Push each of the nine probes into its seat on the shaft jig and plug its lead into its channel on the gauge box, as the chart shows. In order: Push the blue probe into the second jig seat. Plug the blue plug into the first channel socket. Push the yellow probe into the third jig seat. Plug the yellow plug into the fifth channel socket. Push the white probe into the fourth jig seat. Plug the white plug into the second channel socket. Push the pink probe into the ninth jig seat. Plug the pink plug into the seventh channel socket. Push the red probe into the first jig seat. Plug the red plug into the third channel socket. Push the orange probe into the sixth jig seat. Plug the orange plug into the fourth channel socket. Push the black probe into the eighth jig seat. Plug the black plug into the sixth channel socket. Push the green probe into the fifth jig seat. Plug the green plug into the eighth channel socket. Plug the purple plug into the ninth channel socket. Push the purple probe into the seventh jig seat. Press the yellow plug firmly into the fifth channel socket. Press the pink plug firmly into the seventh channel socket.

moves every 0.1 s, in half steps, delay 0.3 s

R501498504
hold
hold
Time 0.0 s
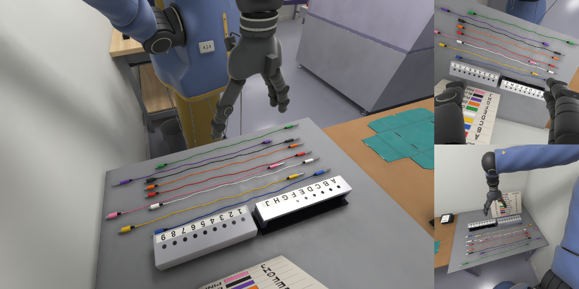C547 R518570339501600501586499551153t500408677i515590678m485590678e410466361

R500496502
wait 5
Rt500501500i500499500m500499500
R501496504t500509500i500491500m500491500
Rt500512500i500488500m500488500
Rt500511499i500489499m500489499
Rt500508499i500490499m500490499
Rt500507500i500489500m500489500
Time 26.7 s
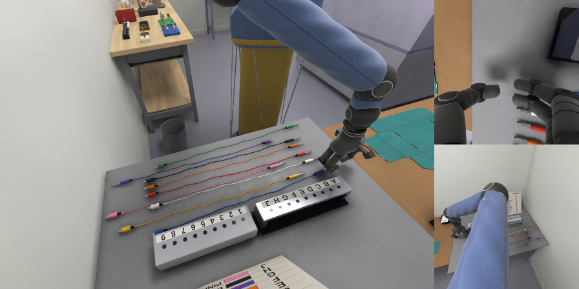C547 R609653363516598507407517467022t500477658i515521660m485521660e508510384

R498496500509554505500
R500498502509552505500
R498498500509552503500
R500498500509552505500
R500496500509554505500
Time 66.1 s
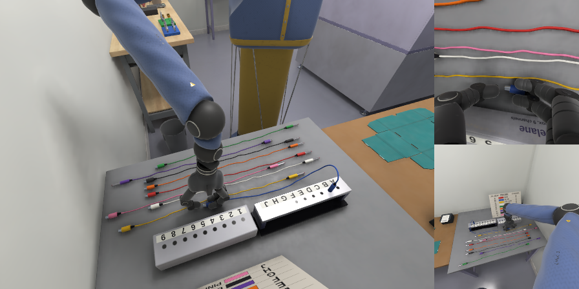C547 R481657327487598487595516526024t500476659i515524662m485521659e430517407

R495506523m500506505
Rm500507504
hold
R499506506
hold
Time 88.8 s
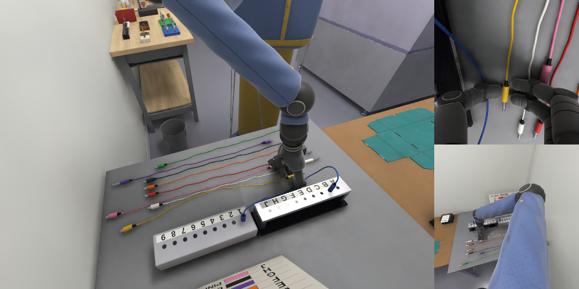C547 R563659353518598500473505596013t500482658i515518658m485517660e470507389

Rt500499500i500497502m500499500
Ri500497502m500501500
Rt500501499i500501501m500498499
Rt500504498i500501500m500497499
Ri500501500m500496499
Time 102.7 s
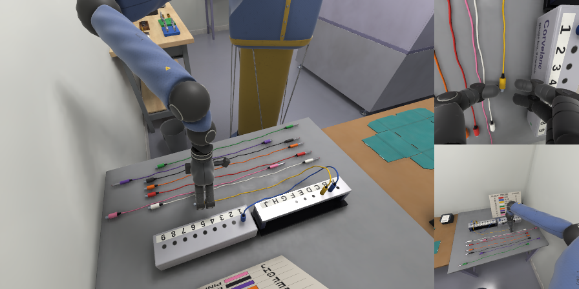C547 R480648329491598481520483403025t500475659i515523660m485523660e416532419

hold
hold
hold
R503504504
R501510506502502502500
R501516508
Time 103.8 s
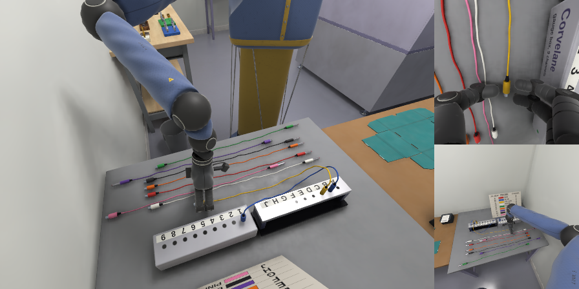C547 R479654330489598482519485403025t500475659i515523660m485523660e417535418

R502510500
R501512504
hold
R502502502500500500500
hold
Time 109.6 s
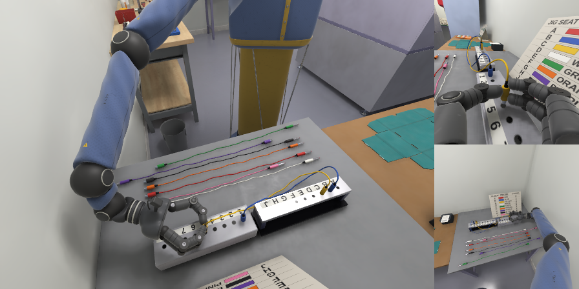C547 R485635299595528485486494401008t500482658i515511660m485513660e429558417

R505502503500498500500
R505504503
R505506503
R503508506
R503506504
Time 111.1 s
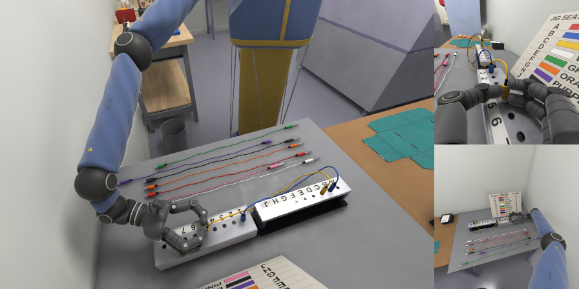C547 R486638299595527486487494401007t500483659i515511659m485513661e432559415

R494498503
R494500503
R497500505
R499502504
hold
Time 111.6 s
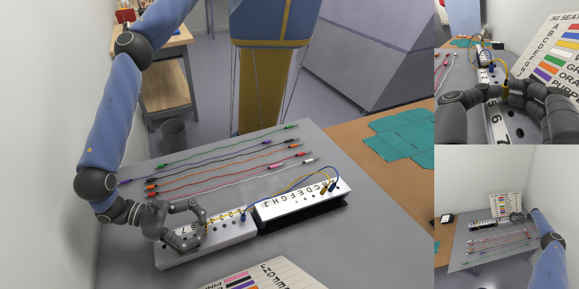C547 R484638299595527486487494401007t500482659i515510659m485513661e432559415

R503502504
hold
hold
hold
R501502504
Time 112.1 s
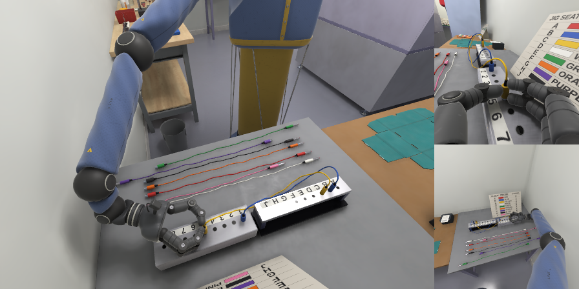C547 R484639299595527486487494401007t500482659i515510659m485512661e433558414

R500504502t500510494i500495499m500491495
R500506502t500511493i500495498
R500508502m500490494
R500510502
R500512502
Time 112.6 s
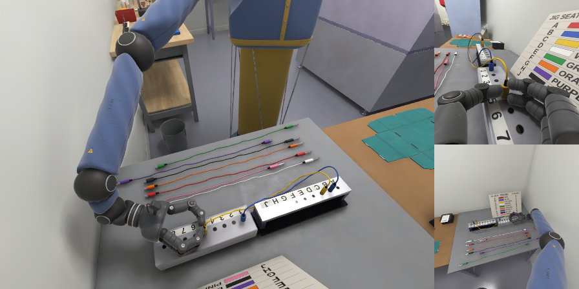C547 R484639299595527486487494401007t500482659i515510659m485512661e434559414

hold
R501506504498500502500i500495498
R501506504500500514500i500494496m500491495
R499504504504500528500
R497504505505500536500
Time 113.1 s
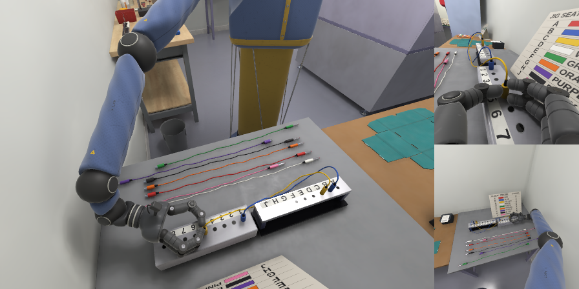C547 R484640299595527486487494401007t500482659i515510659m485512661e435559413

R497502505506500540500
R499502504506500542500e474454504
R501502504507500544500
R501502504507500545500t500511494i500492498m500499500
R501502504505500544500
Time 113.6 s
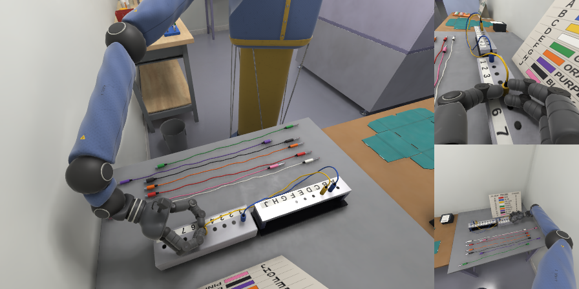C547 R483640299585552488489495401003t500483659i515511658m485505657e428552415

R501504504502500530500
hold
hold
hold
R501504504t500510494i500493499m500501501
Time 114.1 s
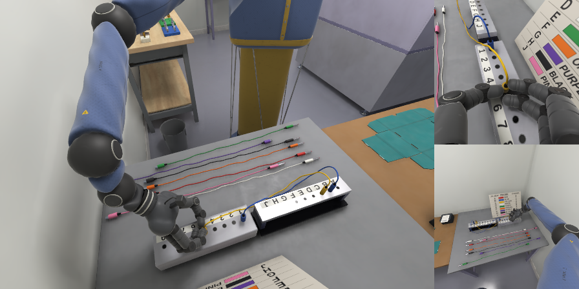C547 R483640299564576491491496401002t500483660i515511657m485503656e424540414

R503502504t500503497i500500501m500508502
R503500504t500495500i500509502m500516503
R503498504t500493499i500512502m500518503
R501492508t500492500i500513503
R498484510i500510503
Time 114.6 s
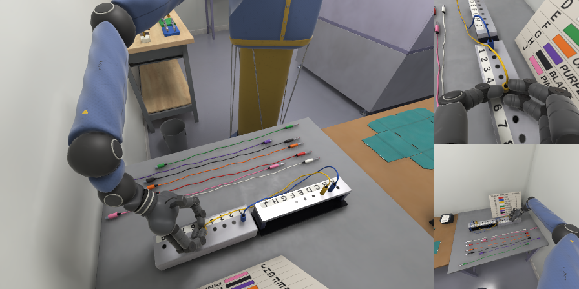C547 R483640299564576491491496401004t500483659i515511657m485507658e424540414

R491474509t500499500i500503501
R485470506
R479468505i500499500
R479462507
R490444512
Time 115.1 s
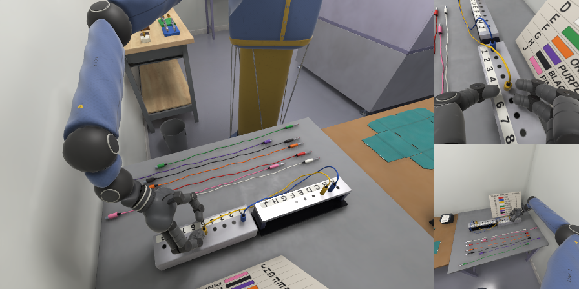C547 R481637300564577491491495401026t500475659i515524660m485523660e421539416

R505428519498496500500i500499500
R525428533490480503500
R545440542481462507500
R555462542477452509500e506454487
R561482541475448510500
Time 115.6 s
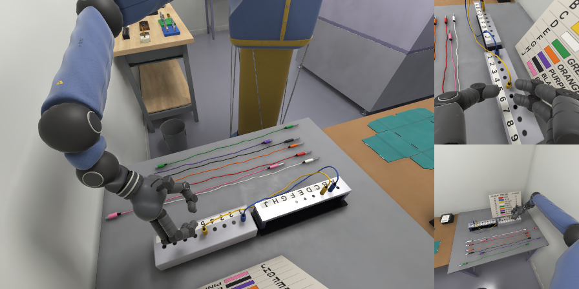C547 R479624303564577491493494400025t500476659i515523660m485523660e415533419

R563494541475448508500
R561500541475448506500
R561504541477448506500
R561504539477446506500
R563506539477446506500e531474475
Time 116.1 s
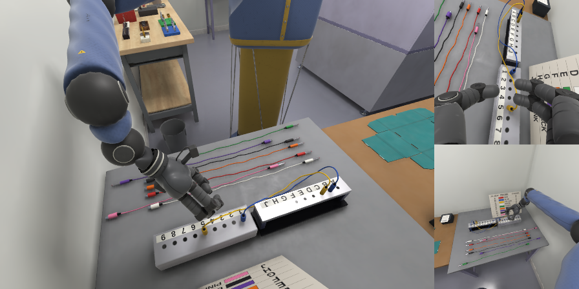C547 R493618314559581500536473411025t500476659i515523660m485523660e414523419

R563508539477448506500e529474475
R563508539477448506500e531476475
R561510539478446503500e537478474
R560510537478446503500
R560512537478446503500
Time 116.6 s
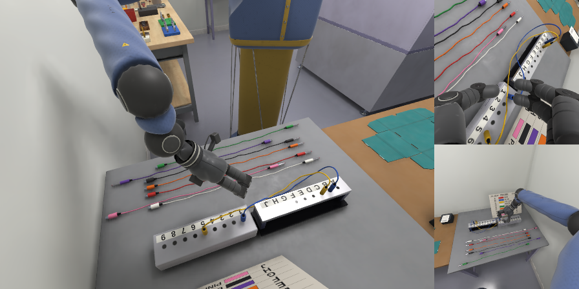C547 R508620324553585508573460445025t500476659i515523660m485523660e419517415

R563512539478446503500
R563512539480446501500
R563512539480446501500
R562512537480446501500e548476471
R563512539482446501500e554474470
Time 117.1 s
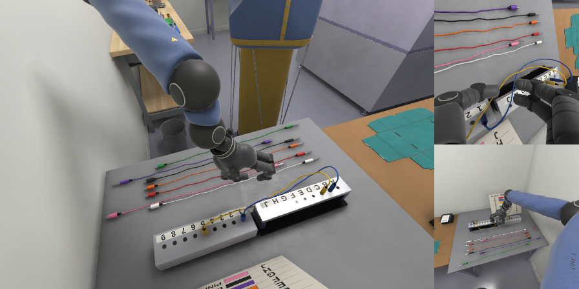C547 R524624333544588515590456495025t500476659i515523660m485523660e427511408

R560512537482446501500e554480472
R563516539484444500500e558482469
R561514539484444498500e558478471
R563512539484444498500e563482472
R561516539484444498500e563486474
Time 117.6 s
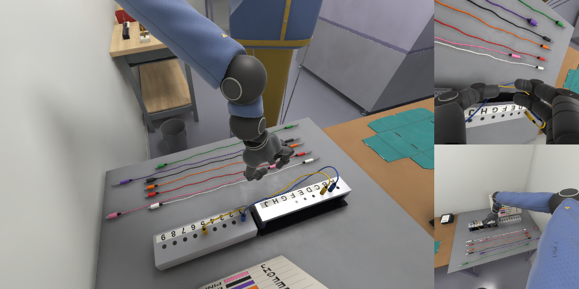C547 R539628343535592519579460546025t500476659i515523660m485523660e439504401

R561518539486444500500e569484473
R560512535486446500500e573480475
R562516537488444500500e575482475
R563516539488444498500e575486477
R561516539488444498500e578486478
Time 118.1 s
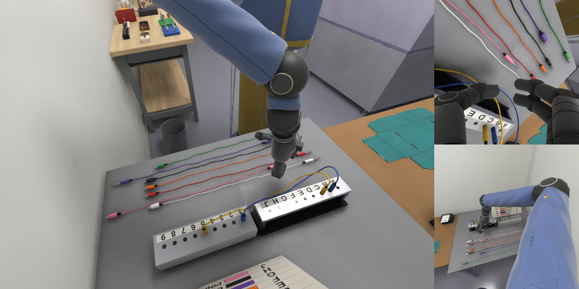C547 R555633353525594522544468584025t500476659i515523660m485523660e455498395

R561520539490444500500e582488480
R560524537490442500500e592488482
R560526537492446499500
R556532536494460499500
R549538533496474499500
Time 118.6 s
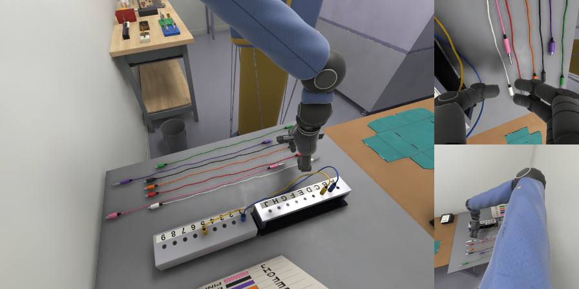C547 R570638362515596522496478597025t500476659i515523660m485523660e475494389

R536538527
R525532518
R513516508
R507504503
R502498502
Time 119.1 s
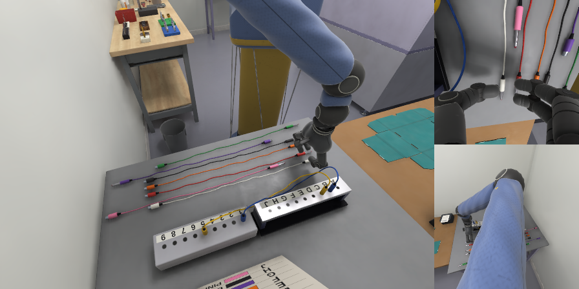C547 R582648370510597522470482594025t500476659i515523660m485523660e493496386

hold
hold
hold
R502498498
R502500498
hold
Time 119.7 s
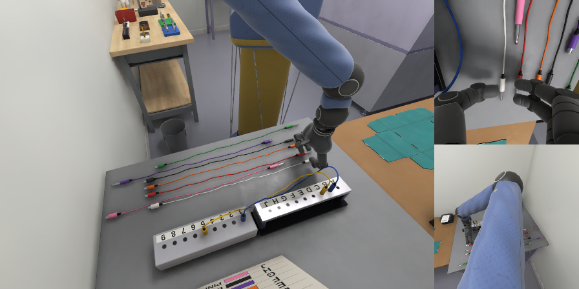C547 R583649371510597522470482594025t500476659i515523660m485523660e494498385

hold
hold
R502506500t500501499i500499499m500499499
R504514499498500500500t500503499i500497499m500497499
R506518501498502500500t500501500i500499500m500499500
R506518501t500503499i500497499m500497499
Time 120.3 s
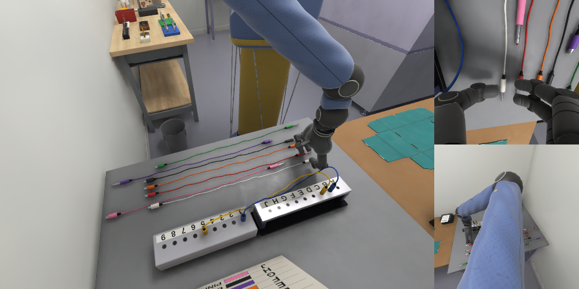C547 R583650370510597522470482594025t500476659i515523660m485523660e494498385

R504522501t500499500i500501500m500501500
R502524502t500501500i500498500m500499500
R502520502t500499501i500500501m500500501
R502516502
R502512502i500501500
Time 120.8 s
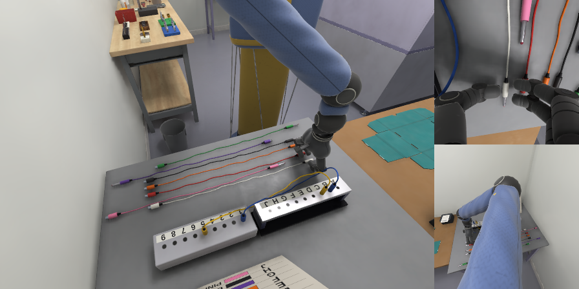C547 R584655370510597521471483594021t500478658i515521659m485521659e495502385

R502512502
hold
hold
hold
Rt500503502i500495500m500495500
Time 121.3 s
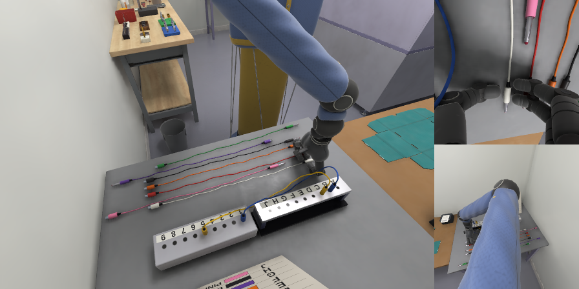C547 R584659370510597521471483594020t500479657i515521660m485521660e496506385

hold
Ri500495500m500495500
Rt500502501i500495500m500495500
Rt500502501i500495500m500495500
Rt500502501i500495500m500495500
Rt500502501i500495500m500499500
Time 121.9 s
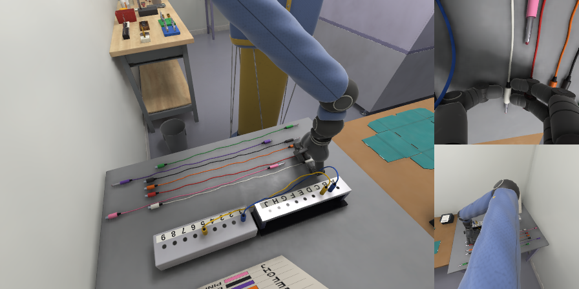C547 R584659370510597520471483594011t500483657i515516660m485516660e496506385

Rt500498501i500500501
Rt500501500i500499499m500498499
Rt500502499i500498498m500496498
Ri500498499
Ri500497499
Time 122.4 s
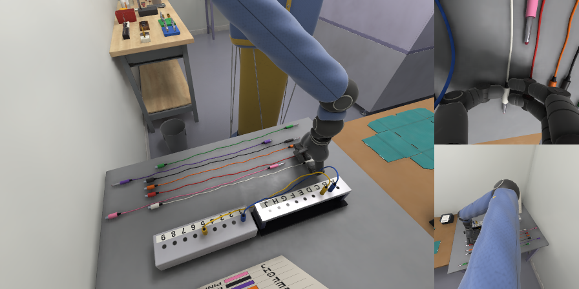C547 R584659370510597521471483594006t500484658i515511660m485513660e496506385

hold
hold
R500496502
R500490500e506494501
R502480500
R502466502
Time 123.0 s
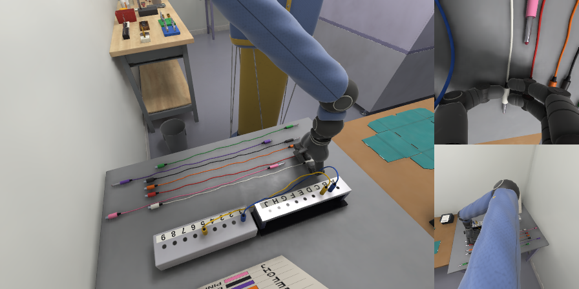C547 R584659370510597521471483594005t500484657i515511660m485512660e496506385

R502446500500504500500
R499428494500510500500
R499422490500528498500
R497426490501548494500e423482512
R496434488503558491500
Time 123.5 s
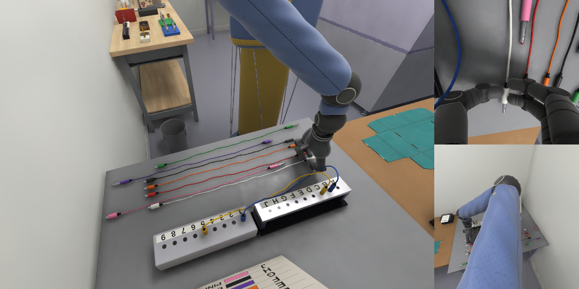C547 R584653370510597521472483595005t500484658i515510660m485512660e495501385

R495440482504560489500
R495450481508558489500
R494454477508558489500
R496458474510558488500e424526519
R496462474512558486500e426528521
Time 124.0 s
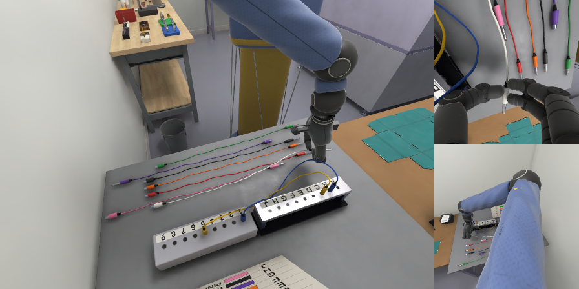C547 R583635366523596515511482598005t500484658i515510660m485512660e476496388

R494466473514556486500
R494468473516556485500
R494470473516554483500
R494470473518554483500
R494472471520552483500
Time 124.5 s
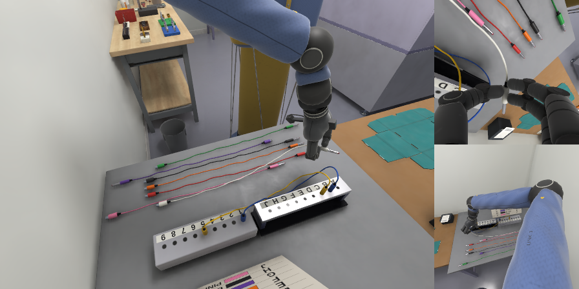C547 R581624359539592508555470578005t500484658i515510659m485512660e456502394

R496474470522552483500e449546526
R496474470523552480500e451548526
R496474472525552480500e454552527
R494474471527550478500e452554531
R494478471527548478500
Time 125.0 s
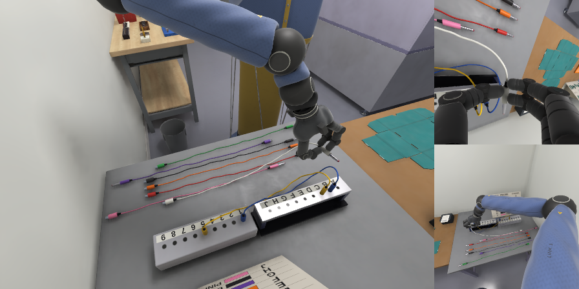C547 R579617350554584500578450537005t500484658i515510659m485512660e441514400

R494478471529546477500
R494478471531544477500
R496478470531544475500
R496478470533544475500
R496478470534542473500e474554530
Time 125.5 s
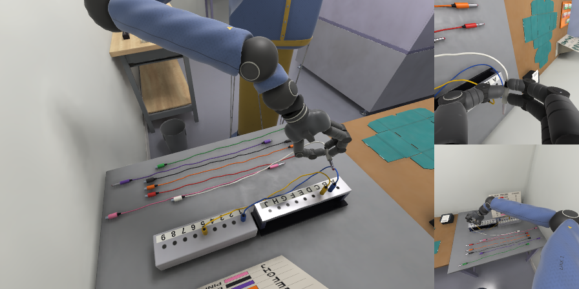C547 R577611342567574493573432487005t500484658i515510659m485512660e430526407

R494480471534540473500e478554530
R494480471536538472500
R496482470536536472500
R495482468538534470500
R496484470538534470500
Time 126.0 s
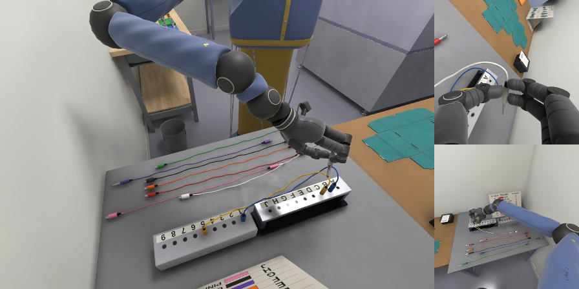C547 R575605334578560485543431442005t500484658i515510659m485512660e423540415

R495486468540532470500e496560527
R495488468542530467500e502560524
R495496468542528467500
R496512472542526467500
R500538484541524465500
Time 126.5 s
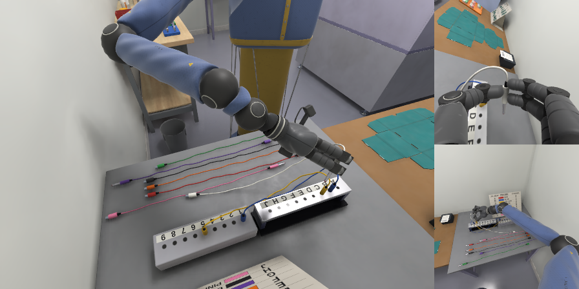C547 R573601325586546478504451413005t500484658i515510659m485512660e422555421

R501564494540522468500
R502578502527516478500e518576536
R502578502513508490500
R502562502t500503499
R503548504m500497499
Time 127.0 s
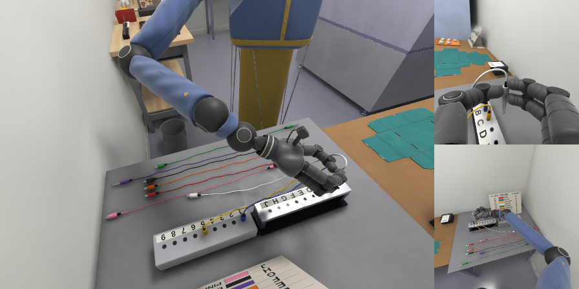C547 R572607319592529473474491404005t500484658i515510659m485512660e425575429

R501524506i500499500
R500510512t500502499
R497500519
R497498519
R500498512
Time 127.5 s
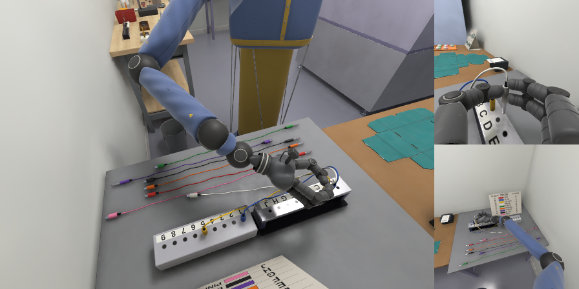C547 R572622319592526471471498404005t500484658i515510659m485512660e428584433

hold
R502498502
hold
hold
R504502501500500498500
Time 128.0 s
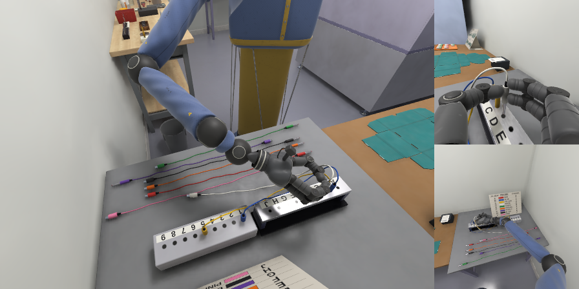C547 R571623322592526471471498404005t500484658i515510660m485512660e426584435

R504508499
R504512501
R504508501
R504508501
R502506502
R502506502
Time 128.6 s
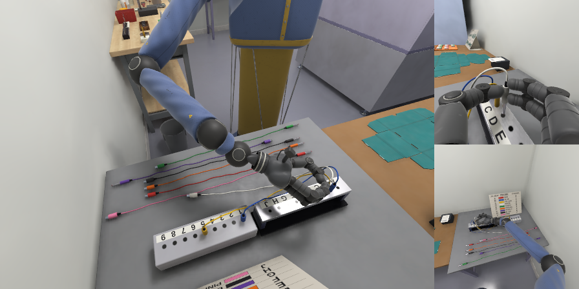C547 R571624322592525471471498404005t500484658i515510660m485512660e427585435

R502506502
hold
hold
hold
hold
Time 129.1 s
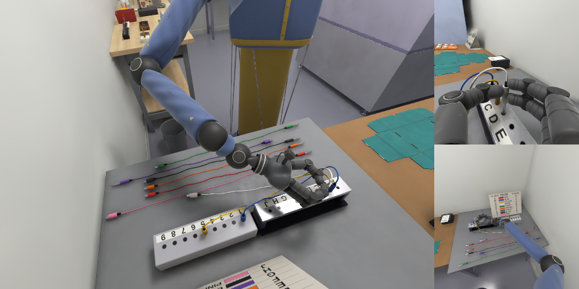C547 R571627322592525471471498404005t500484658i515510660m485512660e428586435

R496498503t500503499i500498499e496494499
R493500505t500505498i500496498m500495498e492494501
R491500505t500506497i500496497m500494497
R493502505t500507497i500495498m500493497
R494502503t500507496
R496504503i500496498
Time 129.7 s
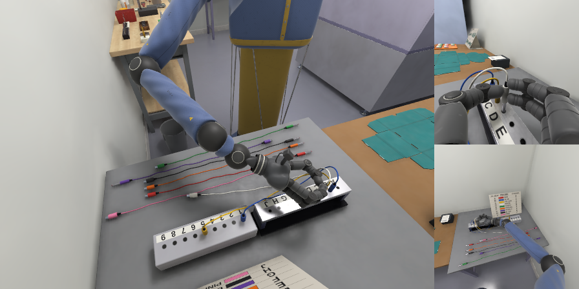C547 R570627322592525471471498404004t500484659i515510660m485512660e427586436

R498504500m500493496
R500504502
R502502502t500508496i500495498m500492496
Rt500509495i500494497
Rt500510494m500491495
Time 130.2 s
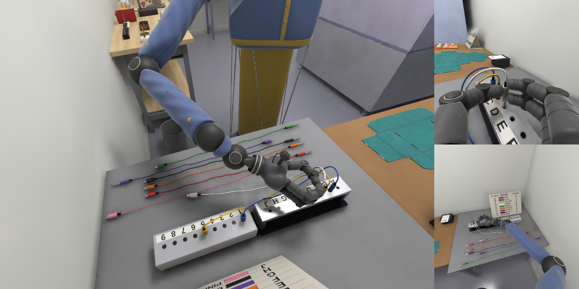C547 R569628323592525471471498404004t500484659i515509659m485512661e426586437

Ri500493497
Rm500490495
R500500500
R500502500
R500506500
R500512502
R500516502
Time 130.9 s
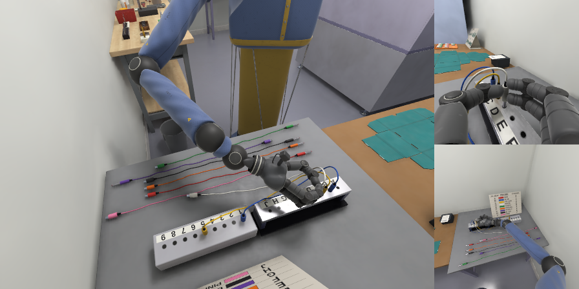C547 R569629323592525471471498404004t500484659i515509660m485511661e426586437

R502516500
R502516500501500504500
R502518502501500508500
R502520502501502510500
R502526502503502508500
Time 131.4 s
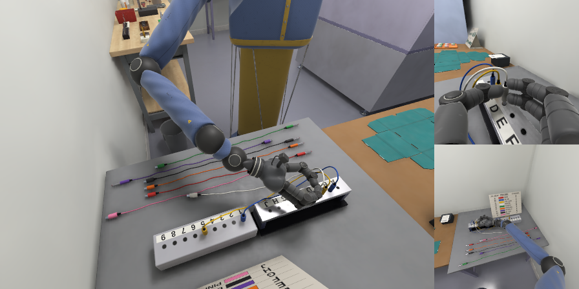C547 R569631323592525471471498404004t500484659i515509660m485511661e427587437

R502522502501500506500
R502520502
R502514502500500502500
hold
R502514502
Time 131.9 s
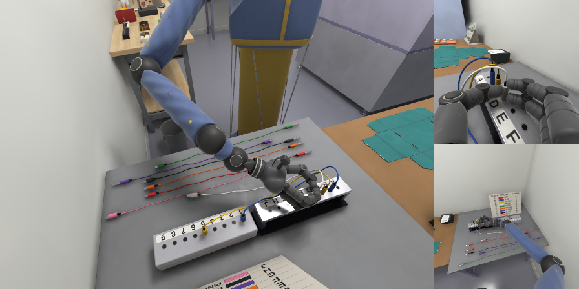C547 R568634323591530471470498405004t500483660i515509660m485511661e427587436

hold
Rt500512494
R502508502t500507495i500498498m500496496
R502502502t500499498i500508500m500506498
R502500502t500492500i500514501m500512499
R500498502t500491501i500515502m500513500
R499492506t500493500m500509500
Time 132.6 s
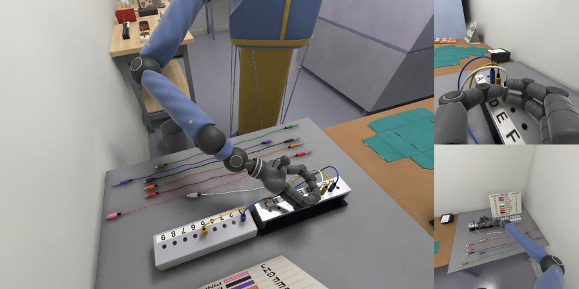C547 R569635322591530471470498405004t500483659i515509659m485511661e427587435

R494486511i500504500m500503500e488488502
R486486514
R477486511
R468488513
R462482514
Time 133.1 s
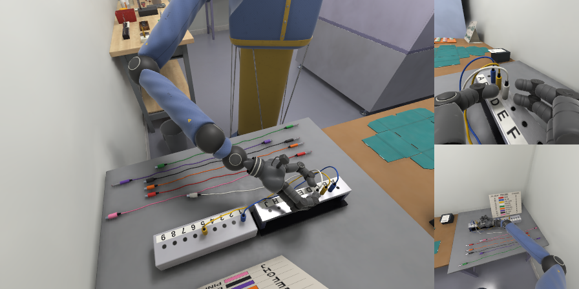C547 R567633323591530471470498405026t500475658i515524660m485523660e426586436

R458462516
R458442516
R455438521e453464521
R455448525
R472470518
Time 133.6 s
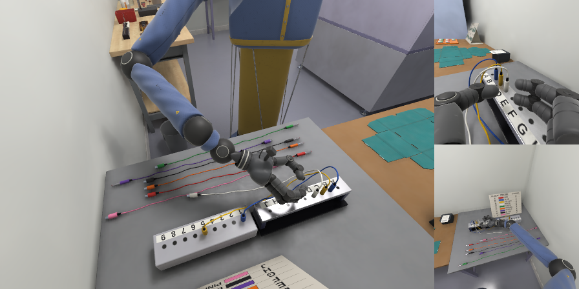C547 R557627327591530471470498405027t500475658i515524660m485523660e418583441

R491490507
hold
hold
R491494532t500501500i500499500
R479488562
